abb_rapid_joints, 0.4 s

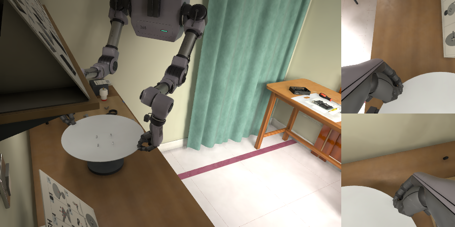R joints 28 -2 76 9 -95 96, 588 -194 172, 15 75 -65, 5 -66 -75, 0, tips 17 47 121, 21 55 125, 5 52 125, -12 42 57, -28 40 52. L joints 37 -5 61 8 -91 88, 620 159 173, 2 -75 -66, -16 -65 74, 0, tips 16 -48 121, 21 -56 125, 5 -53 124, -12 -42 57, -28 -40 52. Torso joints 630. Base. Camera 1440 500 857, -84 -22 -50, -30 95 9
T_ROB_R: MoveAbsJ [27.9,-2.1,76.0,9.5,-94.7,96.1], vmax, fine, tool0;
T_ROB_R: g_MoveTo 0.0;
T_ROB_R: Set_thumb [16.9,47.4,121.3];
T_ROB_R: Set_index [21.1,54.8,125.0];
T_ROB_R: Set_middle [5.0,51.8,125.3];
T_ROB_R: Set_ring [-11.7,42.3,56.9];
T_ROB_R: Set_little [-27.7,39.8,51.5];
T_ROB_L: MoveAbsJ [36.8,-4.9,61.1,7.9,-90.7,87.5], vmax, fine, tool0;
T_ROB_L: g_MoveTo 0.0;
T_ROB_L: Set_thumb [16.2,-48.1,121.2];
T_ROB_L: Set_index [21.2,-56.0,125.1];
T_ROB_L: Set_middle [5.0,-53.4,124.4];
T_ROB_L: Set_ring [-11.7,-42.3,56.9];
T_ROB_L: Set_little [-27.6,-39.5,51.9];
Set_torso [630.0];
Set_base [0.0,0.0,0.0];

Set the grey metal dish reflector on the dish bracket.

T_ROB_R: MoveAbsJ [28.0,-2.2,75.7,9.3,-94.5,96.1], vmax, fine, tool0;
T_ROB_R: g_MoveTo 23.6;
T_ROB_R: Set_thumb [14.9,27.4,124.3];
T_ROB_R: Set_index [22.1,65.8,125.0];
T_ROB_R: Set_middle [5.0,65.6,125.3];
T_ROB_R: Set_ring [-11.5,39.8,66.2];
T_ROB_R: Set_little [-27.1,37.8,60.0];
T_ROB_L: MoveAbsJ [36.9,-5.0,60.8,7.8,-90.6,87.7], vmax, fine, tool0;
T_ROB_L: g_MoveTo 23.0;
T_ROB_L: Set_thumb [15.2,-28.0,124.2];
T_ROB_L: Set_index [22.2,-66.0,125.1];
T_ROB_L: Set_middle [5.0,-66.5,125.2];
T_ROB_L: Set_ring [-11.5,-39.8,65.7];
T_ROB_L: Set_little [-27.1,-37.8,60.0];
Set_base [0.0,0.1,0.0];
